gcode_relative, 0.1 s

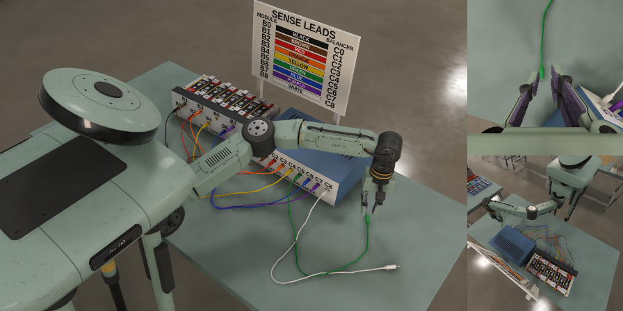R 720 -401 76, -1 1 -100, -52 86 1, 22. Base. Camera -272 -708 1138, 56 49 -67, 66 -75 0

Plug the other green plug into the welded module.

G91 G1 X0.9 Y-1.1 Z-1.9
